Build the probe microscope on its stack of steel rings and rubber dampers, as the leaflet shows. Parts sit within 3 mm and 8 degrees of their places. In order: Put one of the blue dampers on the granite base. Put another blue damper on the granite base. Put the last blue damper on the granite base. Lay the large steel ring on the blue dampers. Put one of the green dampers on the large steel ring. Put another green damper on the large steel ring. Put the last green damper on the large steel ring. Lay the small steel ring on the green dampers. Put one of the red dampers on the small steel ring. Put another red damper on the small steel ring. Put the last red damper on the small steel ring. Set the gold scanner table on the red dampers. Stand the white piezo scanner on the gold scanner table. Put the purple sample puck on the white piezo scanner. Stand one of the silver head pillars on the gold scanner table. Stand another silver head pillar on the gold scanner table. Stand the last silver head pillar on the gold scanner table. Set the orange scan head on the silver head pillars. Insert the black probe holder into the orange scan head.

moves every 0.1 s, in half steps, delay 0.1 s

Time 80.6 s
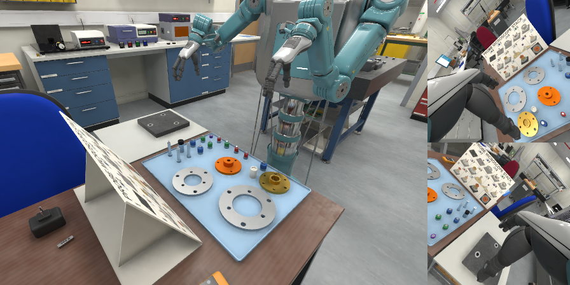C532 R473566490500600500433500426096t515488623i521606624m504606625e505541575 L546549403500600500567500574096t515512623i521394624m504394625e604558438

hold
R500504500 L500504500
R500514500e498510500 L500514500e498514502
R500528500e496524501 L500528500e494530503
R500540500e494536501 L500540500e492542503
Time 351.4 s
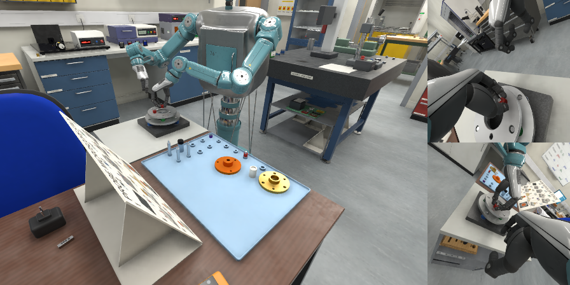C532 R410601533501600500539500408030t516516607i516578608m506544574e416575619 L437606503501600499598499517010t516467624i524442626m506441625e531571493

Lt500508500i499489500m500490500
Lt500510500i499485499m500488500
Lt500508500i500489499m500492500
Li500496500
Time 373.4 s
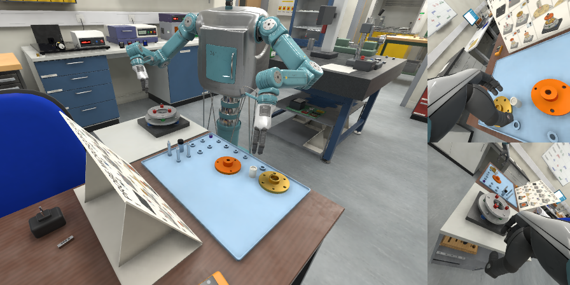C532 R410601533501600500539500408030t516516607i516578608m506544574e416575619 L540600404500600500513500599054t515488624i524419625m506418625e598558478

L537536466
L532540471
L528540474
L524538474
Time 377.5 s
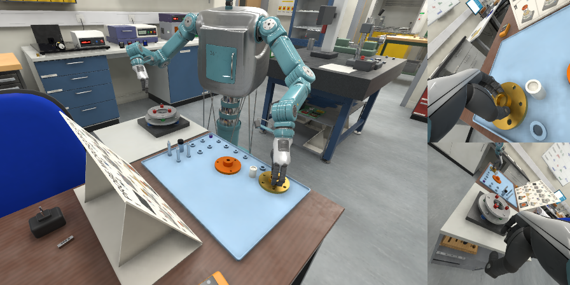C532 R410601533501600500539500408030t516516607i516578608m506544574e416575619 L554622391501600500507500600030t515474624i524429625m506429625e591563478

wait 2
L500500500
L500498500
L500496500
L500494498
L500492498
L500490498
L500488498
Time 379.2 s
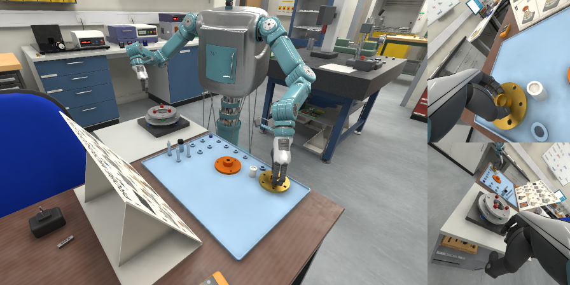C532 R410601533501600500539500408030t516516607i516578608m506544574e416575619 L554621390501600500507500600030t515474624i524429625m507429625e591562478

hold
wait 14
L500490500
L500484500
L500474500
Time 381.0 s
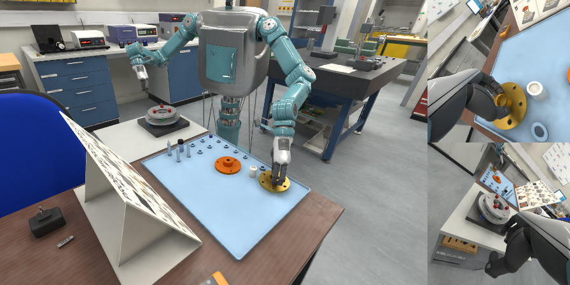C532 R410601533501600500539500408030t516516607i516578608m506544574e416575619 L554621390501600500507500600030t515474624i524429625m507429625e591562478

L500464500
L502460500
L500458500
L496460503
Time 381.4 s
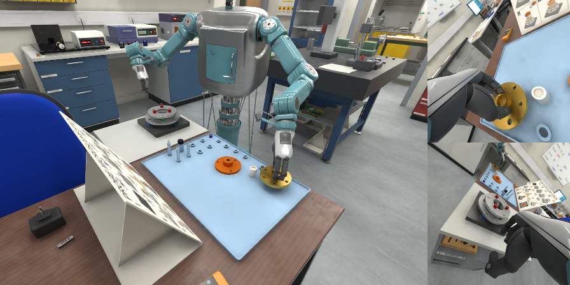C532 R410601533501600500539500408030t516516607i516578608m506544574e416575619 L555615390501600500507500600030t515474624i524428625m507429625e593560477

L493458507
L492458511
L486456516
L479460521500502500500e512486498
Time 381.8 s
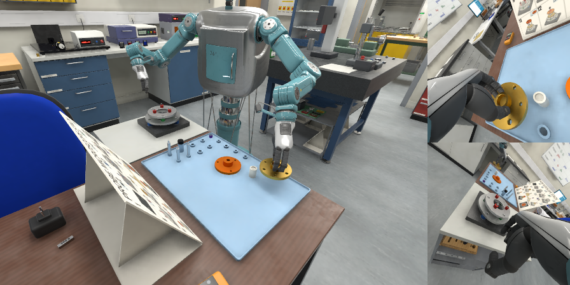C532 R410601533501600500539500408030t516516607i516578608m506544574e416575619 L553607392501600500507500600030t515474624i524428625m507429625e595558477

L475462524500504500500e510488499
L470466529500508500500e510492499
L464470532500514500500e508494501
L459472536500520500500e508494501
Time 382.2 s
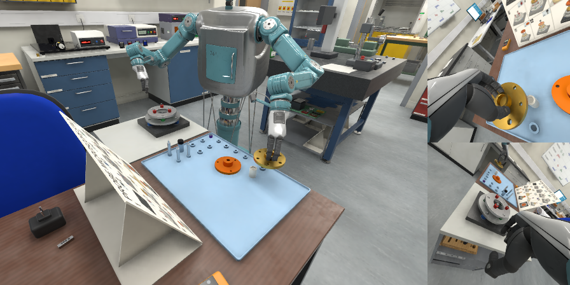C532 R410601533501600500539500408030t516516607i516578608m506544574e416575619 L547600397501600500512500599030t515474624i524428625m507429625e597556477

L457472539500522500500e506494501
L454476541502522500500e504498499
L452480544502522500500
L450484546500522502500
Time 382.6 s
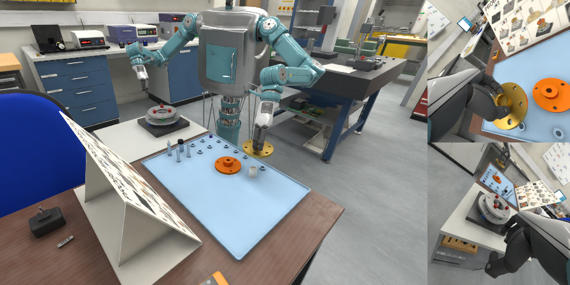C532 R410601533501600500539500408030t516516607i516578608m506544574e416575619 L538596405501600500527499596030t515474624i524428625m507429625e599556477

L451486548500522502500
L449488550500524500500
L447488550500524500500
L445488551500524500500
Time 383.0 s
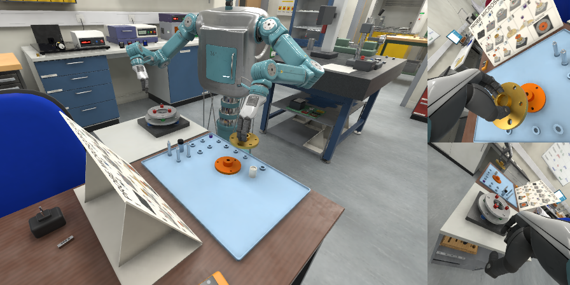C532 R410601533501600500539500408030t516516607i516578608m506544574e416575619 L527594415501600500543500590030t515474624i524428625m507429625e598557477

L445490551500526500500
L443492553500526500500
L441490553500526502500
L441488553502526502500
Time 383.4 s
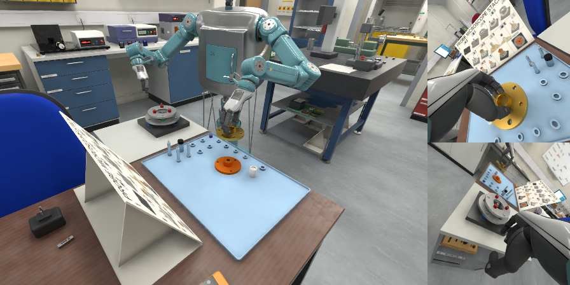C532 R410601533501600500539500408030t516516607i516578608m506544574e416575619 L516593426501600499558500581030t515474624i524428625m507429625e595559477

L439488554502526500500
L439490554500528500500
L441490553500528500500e469504495
L443492553500526502500e469504495
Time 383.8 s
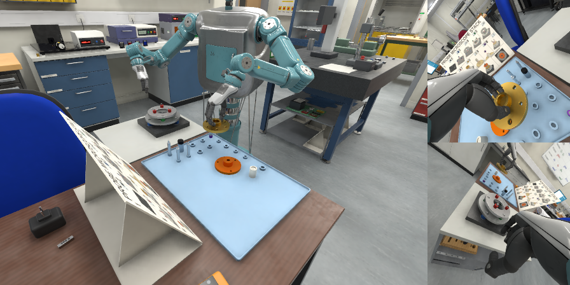C532 R410601533501600500539500408030t516516607i516578608m506544574e416575619 L503592437501600500573499568030t515474624i524428625m507429625e589561476

L442490555500526502500e463506495
L440492556500526500500e459508494
L439490554500526500500
L441492553500526500500
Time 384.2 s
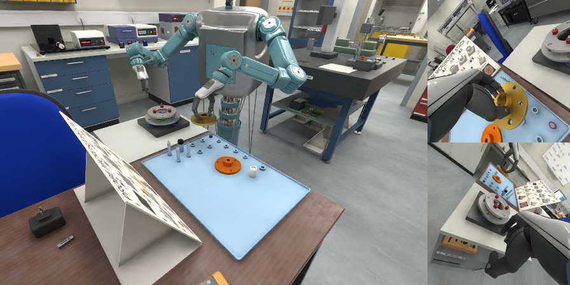C532 R410601533501600500539500408030t516516607i516578608m506544574e416575619 L491591448501600500585499553030t515474624i524428625m507429625e581562475

L443494553500526502500
L445494553500526502500
L443496553500526500500
L443494551500526500500
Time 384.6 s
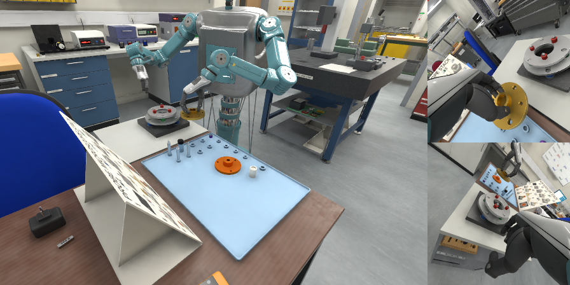C532 R410601533501600500539500408030t516516607i516578608m506544574e416575619 L479591459501600500593500536030t515474624i524428625m507429625e571564475

L443496551500526500500
L445494549500524502500
L447496548502522502500
L451494548500522502500
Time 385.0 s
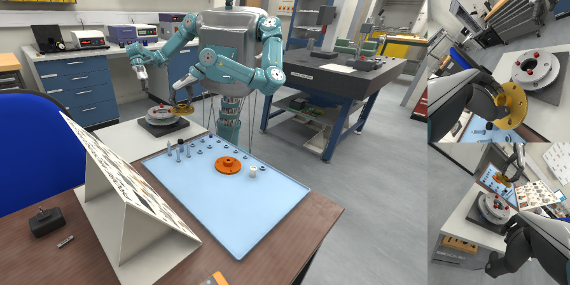C532 R410601533501600500539500408030t516516607i516578608m506544574e416575619 L467591470501600500598499519030t515474624i524428625m507429625e560565475

L450494546500522500500
L452496544500522500500
L454496543500522502500
L458494541500520502500
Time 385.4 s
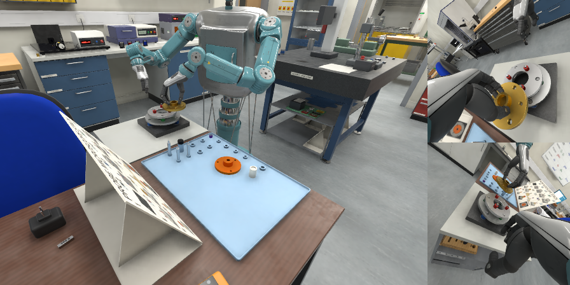C532 R410601533501600500538500408030t516516607i516578608m506544574e416575619 L456592479501600500600499502030t515474624i524428625m507429625e550564477

L459494538500518500500
L463498536500512500500
L464502532
L468506531
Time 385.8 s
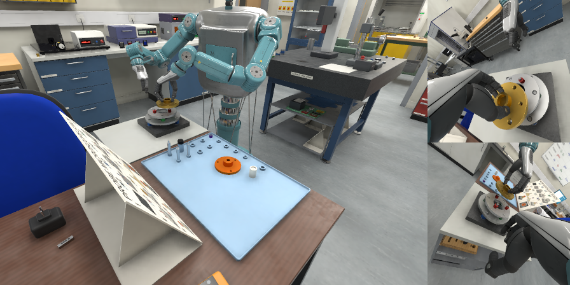C532 R410601533501600500539500408030t516516607i516578608m506544574e416575619 L448592487501600500600499492030t515474624i524428625m507429625e541564480

L470508531
L474510526
L477508522
L486502514
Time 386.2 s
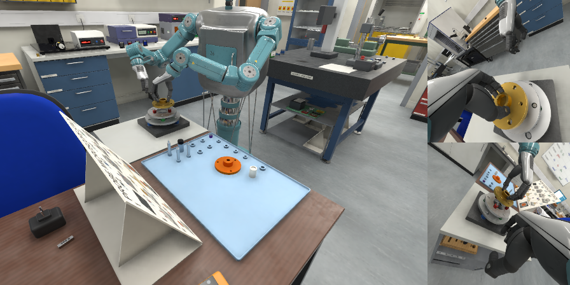C532 R410601533501600500539500408030t516516607i516578608m506544574e416575619 L442595493501600500600499492030t515474624i524428625m507429625e535564484

hold
hold
hold
L500496500
L498498500
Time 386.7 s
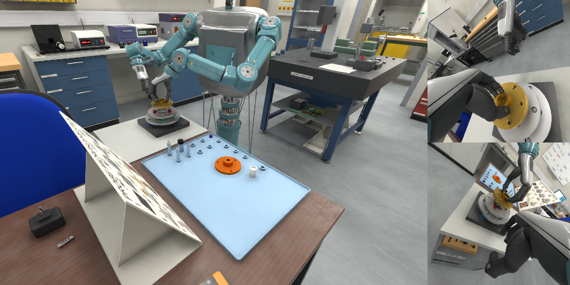C532 R410601533501600500539500408030t516516607i516578608m506544574e416575619 L441595494500600500600500492030t515474624i524428625m507429625e534565485

L498500500498502500500
L498502500
L498500498
L498500498498500500500
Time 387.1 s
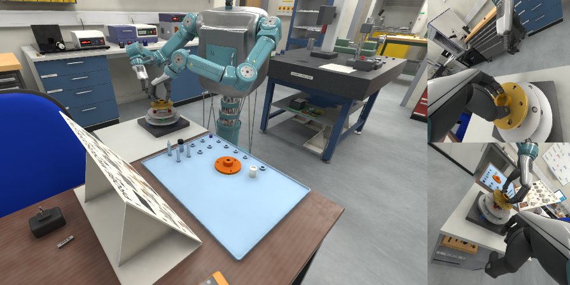C532 R410601533501600500539500408030t516516607i516578608m506544574e416575619 L440596494500600499600499491030t515474624i524428625m507429625e533565485

L498500500
hold
hold
L500496500
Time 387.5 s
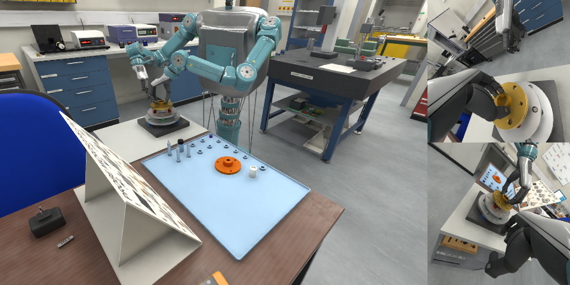C532 R410601533501600500539500408030t516516607i516578608m506544574e416575619 L440597494500600498600499491030t515474624i524428625m507429625e533565485

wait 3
L500494500
hold
L500494498
hold
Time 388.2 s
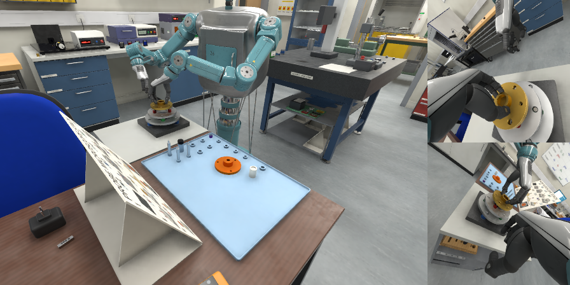C532 R410601533501600500539500408030t516516607i516578608m506544574e416575619 L440597493500600498600499491030t515474624i524428625m507429625e533565485

L500496498500498502500
L500500500
L502500500500500500500
L502500502
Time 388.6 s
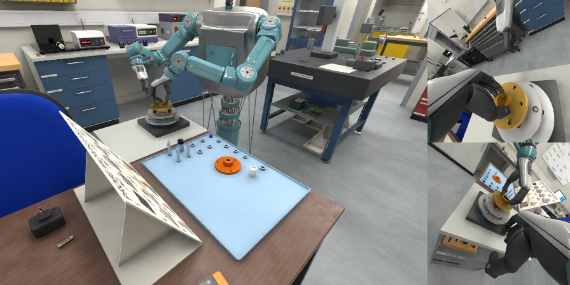C532 R410601533501600500539500408030t516516607i516578608m506544574e416575619 L440598493500600498600500492030t515474624i524428625m507429625e533565485

L502500500
L500500500
L500500500
L498502500
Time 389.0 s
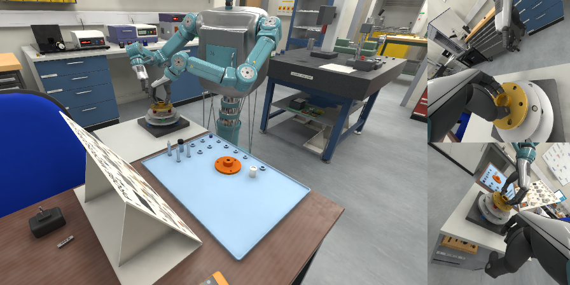C532 R410601533501600500539500408030t516516607i516578608m506544574e416575619 L440599493500600498600500491030t515474624i524428625m507429625e534566486

L500504500
L500500502
L500500502
L500502500
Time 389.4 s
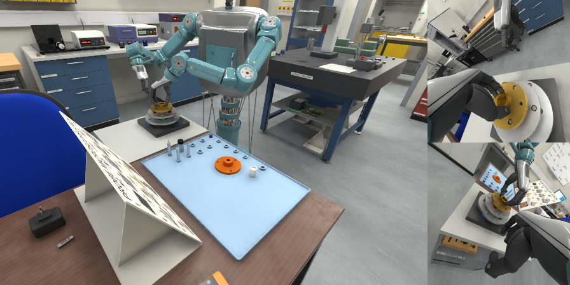C532 R410601533501600500539500408030t516516607i516578608m506544574e416575619 L440600493500600498600500491030t515474624i524428625m507429625e534566486

L500502500
hold
L500502502
hold
hold
L500496500
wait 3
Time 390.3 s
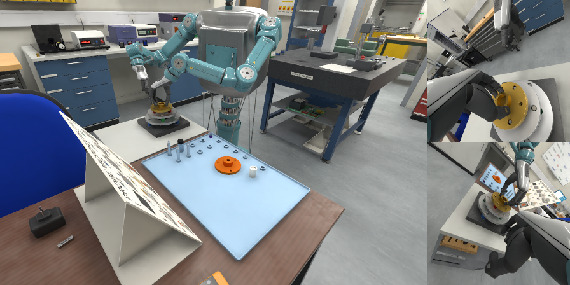C532 R410601533501600500539500408030t516516607i516578608m506544574e416575619 L440600493500600498600500491030t515474624i524428625m507429625e534566486

L500496500
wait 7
L500500500t503479493i499511497m499510496
Lt501492498i500504499m500504499
Lt500501500i500499500m500499500
Lt500501500
Lt500501500i499498500m500498500
Lt500502500i500498500m500498500
Lt500506500i500495500m500495500
Lt500513500i500490500m500490500
Lt500511500i500493500m500492500
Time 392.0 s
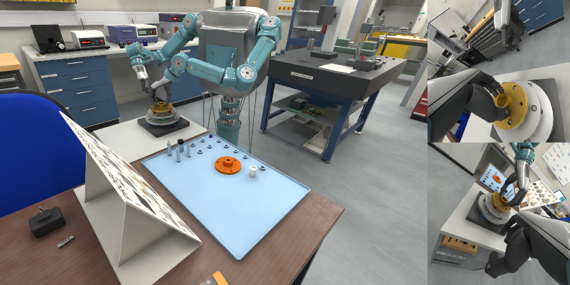C532 R410601533501600500539500408030t516516607i516578608m506544574e416575619 L440600493500600498600500491038t515478625i524425625m506425625e534566486

Lt500507500i500497500m500496500
Lt500502500
Lm500501500
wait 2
L500498500
L500494500
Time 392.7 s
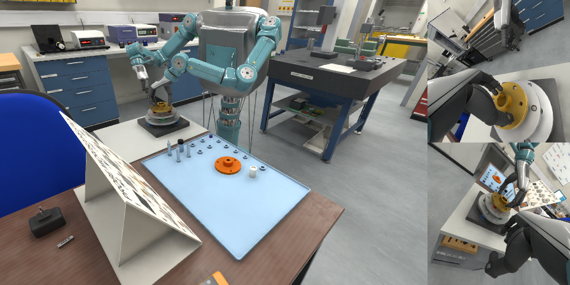C532 R410601533501600500539500408030t516516607i516578608m506544574e416575619 L440600493500600498600500491054t515488625i524419625m506418625e534566486

L500488500
L500480500
L500476500
L502478498
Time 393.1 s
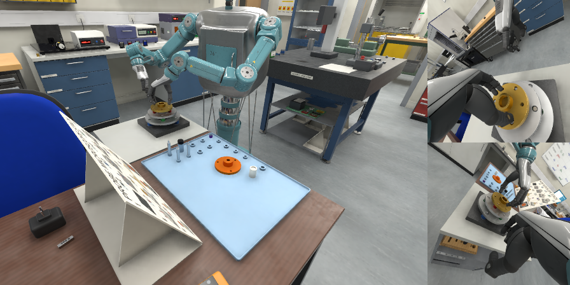C532 R410601533501600500539500408030t516516607i516578608m506544574e416575619 L440598493500600498600500491054t515488625i524419625m506418625e533565485

L511484490
L523488478t500497500i500503500m500503500
L530490471t500495500i500505500m500505500
L533492467
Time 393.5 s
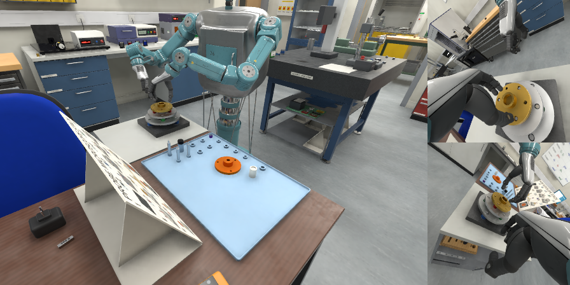C532 R410601533501600500539500408030t516516607i516578608m506544574e416575619 L442594491500600498600500491054t515488625i524419626m506419625e535564483

L535496464500498500500t500498500i499501500m500501500
L539498462500496500500t500490499i499505500m500505499
L542502459500490500500t500499500i500502500m500501500
L544502457500484500500t500492499i500505499m500505499
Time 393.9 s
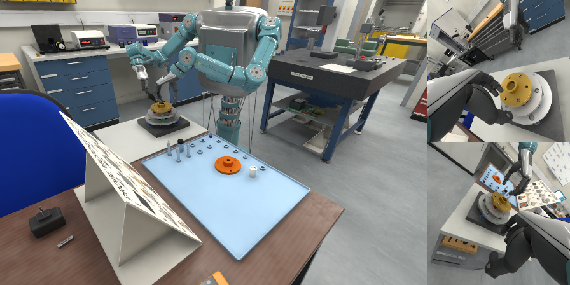C532 R410601533501600500539500408030t516516607i516578608m506544574e416575619 L449593484500600498600500493044t515483625i524423626m506423625e542564480

L546502455500478500500t500503500i500498500m500499500
L549502452500476498500
L551500450502476500500
L553502450502474500500
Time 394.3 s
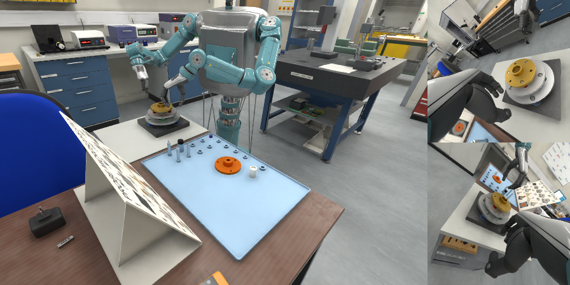C532 R410601533501600500539500408030t516516607i516578608m506544574e416575619 L459593474500600498600500507040t515480624i524425625m506425625e552565477

L554500445500474500500
L554498445500474498500
L556500445500474500500
L556502445500472500500
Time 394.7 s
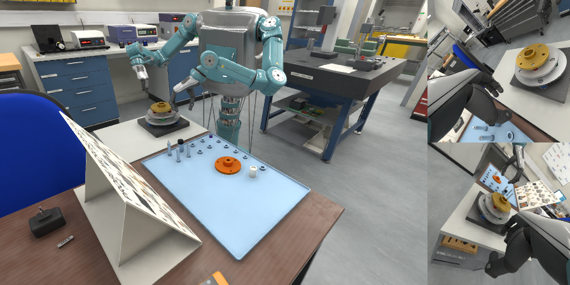C532 R410601533501600500539500408030t516516607i516578608m506544574e416575619 L471593463500600499597500526043t515482624i524424626m506424625e563566476

L560504444500472500500
L560502444500472500500
L562502444500472500500
L562502442500472498500
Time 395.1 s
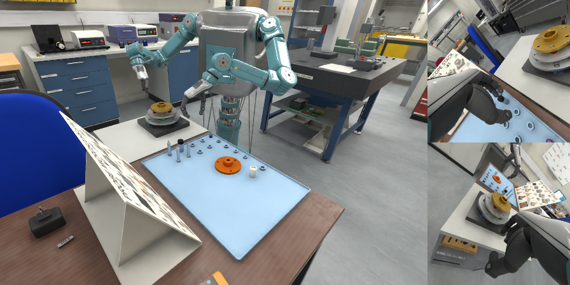C532 R410601533501600500539500408030t516516607i516578608m506544574e416575619 L483593451500600499590500544043t515482624i524424626m506424625e573565476

L564504440500470498500e544486497
L562504438500470500500
L562502438500472500500
L560502440500472500500
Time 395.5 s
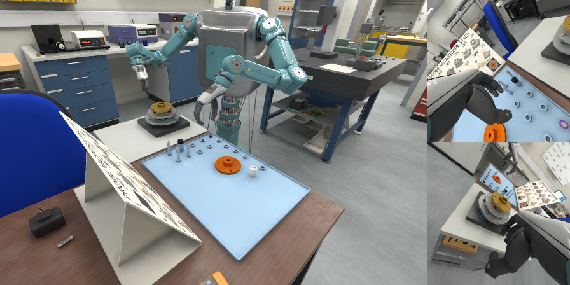C532 R410601533501600500538500408030t516516607i516578608m506544574e416575619 L496594439500600499578500563043t515482624i524424626m506424625e583563475

L560502442500472500500
L558504443500472500500
L556504443500472500500
L556506445500474500500
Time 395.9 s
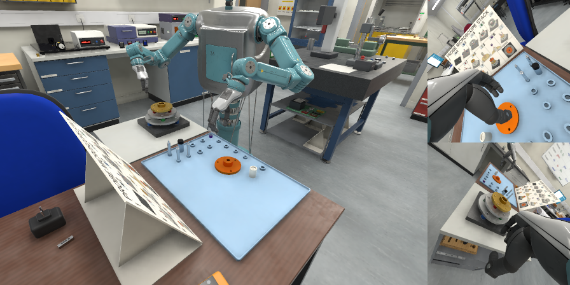C532 R410601533501600500539500408030t516516607i516578608m506544574e416575619 L509594427500600500564500577043t515482624i524424626m506424625e589561476

L557506447500474500500
L555508449500474498500
L551512452498476498500
L548520456498478500500
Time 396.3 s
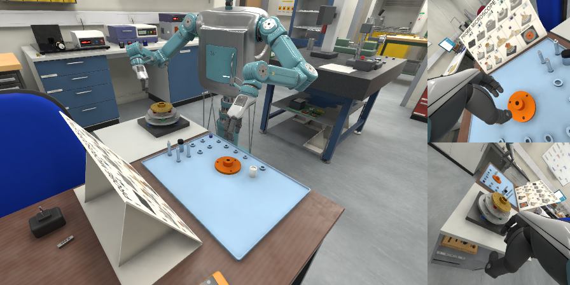C532 R410601533501600500539500408030t516516607i516578608m506544574e416575619 L521596415500600500548500588043t515482624i524424626m506424625e592560476

L542530459500486500500
L535538462500494500500
L528542470
L526542474
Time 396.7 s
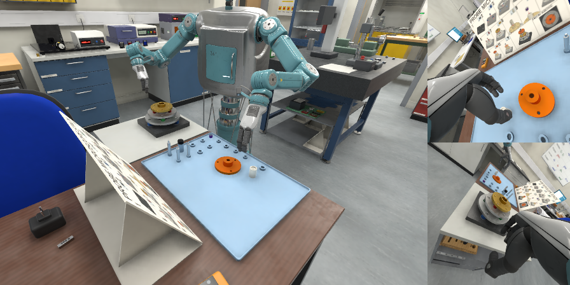C532 R410601533501600500539500408030t516516607i516578608m506544574e416575619 L530602407500600500538500592043t515482624i524424626m506424625e593560477

L525540476
L521538479
L519534481
L518530485
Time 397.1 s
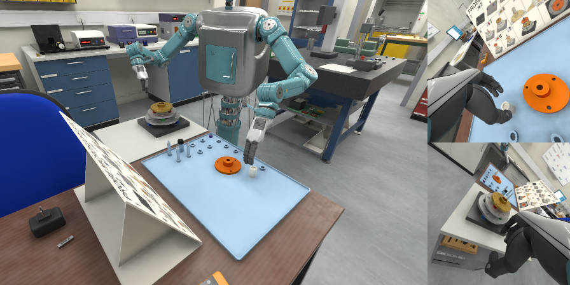C532 R410601533501600500539500408030t516516607i516578608m506544574e416575619 L535610401500600500538500592043t515482624i524424626m506424625e593562478

L511518490
hold
L500500500
hold
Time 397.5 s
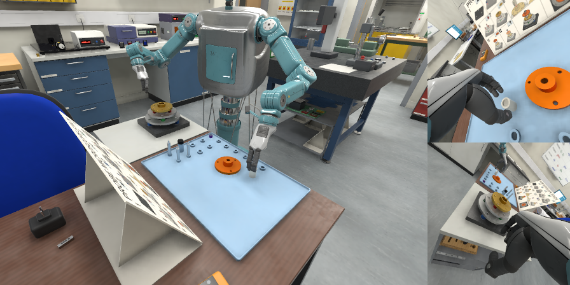C532 R410601533501600500539500408030t516516607i516578608m506544574e416575619 L537614399500600500538500592043t515482624i524424626m506424625e592562478

hold
hold
L500506498
L500514498
L500520498
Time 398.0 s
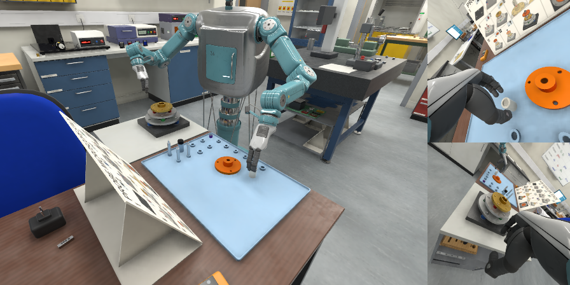C532 R410601533501600500539500408030t516516607i516578608m506544574e416575619 L537615399500600500538500592043t515482624i524424626m506424625e592563478

L500522500
L500520502
L500516502
L500510500
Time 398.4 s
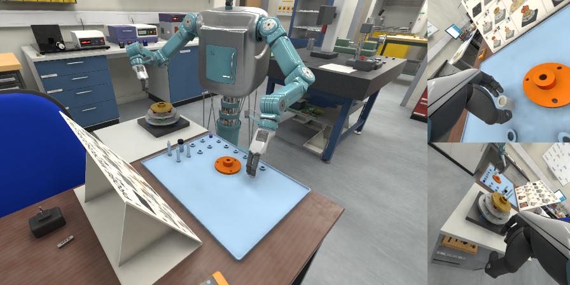C532 R410601533501600500539500408030t516516607i516578608m506544574e416575619 L537619399500600500538500592043t515482624i524424626m506424625e591564479

hold
hold
Lt500497500i500503500m500502500
Lt500495500i500505500m500504500
Lt500495500i500505500m500504500
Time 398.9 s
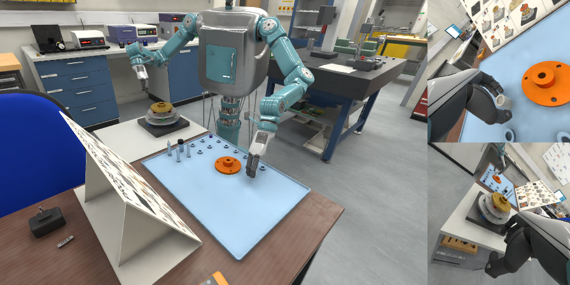C532 R410601533501600500539500408030t516516607i516578608m506544574e416575619 L537620399500600500538500592042t515482624i524424626m506425625e591564479

Lt500496500i500505500m500504500
Lt500496500i500505500m500504500
Lt500496500i500505500m500504500
Lt500496500i500505500m500504500
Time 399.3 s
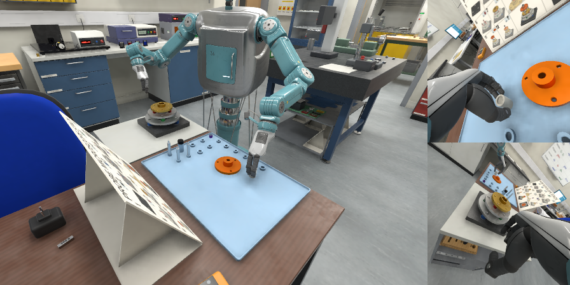C532 R410601533501600500539500408030t516516607i516578608m506544574e416575619 L537620399500600500538500592031t515476624i524431626m506430625e591564479

Lt500496500i500505500m500504500
Lt500496500i500506500m500504500
Lt500496500i500506500m500504500
Lt500501500i500501500m500504501
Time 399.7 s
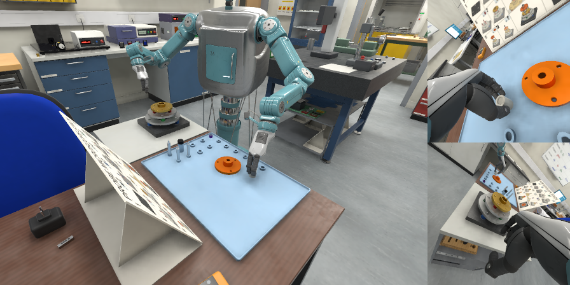C532 R410601533501600500539500408030t516516607i516578608m506544574e416575619 L537620399500600500538500592022t515472624i524436626m506435625e591564479

Lt500499499i500502499m500499500
Lt500491498i499505498m500502499
Lt501484496i499508498m500504498
Lm500505498
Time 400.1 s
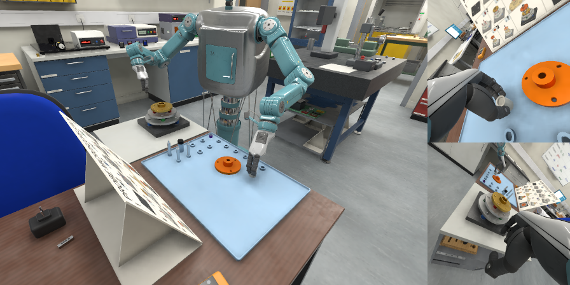C532 R410601533501600500539500408030t516516607i516578608m506544574e416575619 L537620399500600500538500592021t515473624i524438626m506436625e591564479

Li499508498m500506498
L500498500i498509497
L500492500t502486496
L500488500m499506497
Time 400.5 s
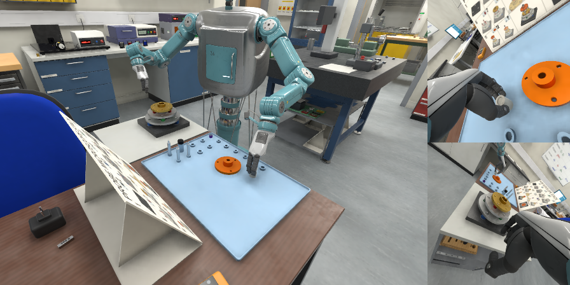C532 R410601533501600500539500408030t516516607i516578608m506544574e416575619 L537620399500600500538500592018t515471624i524438626m507436625e591564479

L500484498
L500480498t502485495m500507497
L500474498t502484496m500506498
L498470500t502484495i499509497e507484493
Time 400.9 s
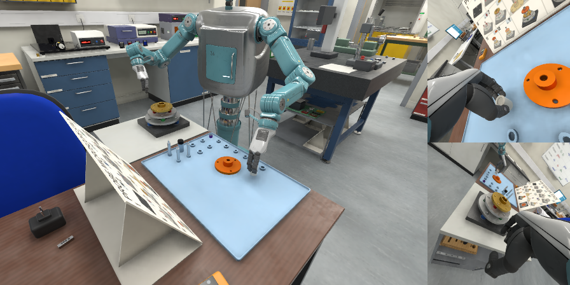C532 R410601533501600500539500408030t516516607i516578608m506544574e416575619 L537617399500600500538500592018t515471624i524438626m506437625e591563478

L496466503
L496460503t503483495i499510497m500507497
L495458507
L491452509i498510497
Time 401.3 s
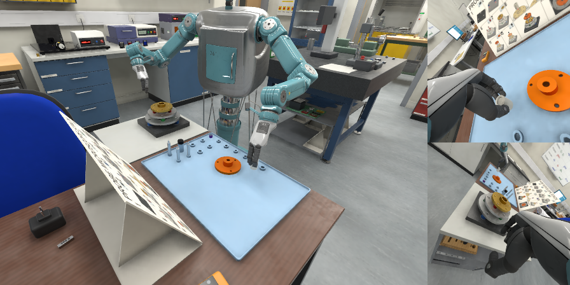C532 R410601533501600500539500408030t516516607i516578608m506544574e416575619 L537610399501600500538500592018t515471624i524438626m506436625e593560477

L488448512t502482495
L486446514500504500500m499508497
L483444519500510500500
L477444524502514500500
